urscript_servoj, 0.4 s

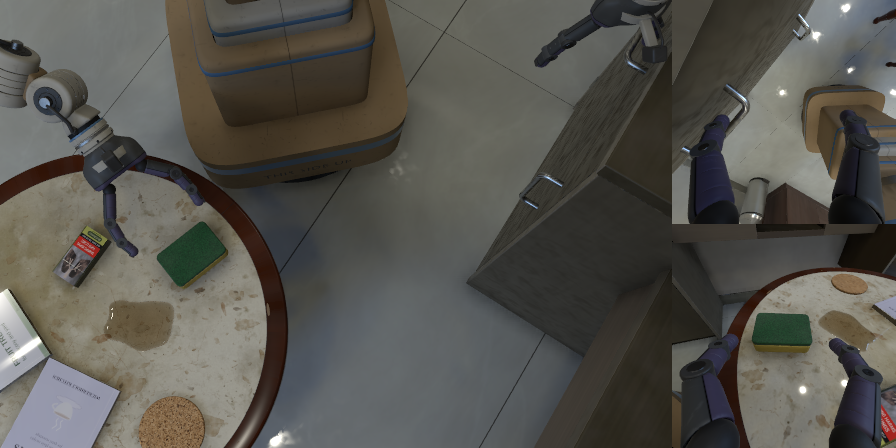R joints 81 69 -122 127 24 -31 156, 463 -246 586, 77 41 -50, 47 -88 0, 108, tips 0 -63 146, 0 62 147. L joints -15 139 29 106 -68 39 -132, 396 396 766, 0 0 -100, 0 -100 0, 126, tips 0 75 146, 0 -74 147. Torso joints 192. Camera 759 -36 1582, -23 5 -97, 20 98 0
servoj([1.4146, 1.1988, -2.1210, 2.2131, 0.4194, -0.5423, 2.7181]) # right
rq_move(36) # right
set_thumb([0.000, -0.063, 0.146]) # right
set_index([0.000, 0.062, 0.147]) # right
servoj([-0.2607, 2.4341, 0.5123, 1.8520, -1.1907, 0.6735, -2.2998]) # left
rq_move(0) # left
set_thumb([0.000, 0.075, 0.146]) # left
set_index([0.000, -0.074, 0.147]) # left
set_torso([0.192])

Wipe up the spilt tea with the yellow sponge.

servoj([1.3661, 1.0360, -2.0851, 2.0374, 0.4264, -0.5403, 2.7827]) # right
rq_move(66) # right
set_thumb([0.000, -0.059, 0.146]) # right
set_index([0.000, 0.055, 0.147]) # right
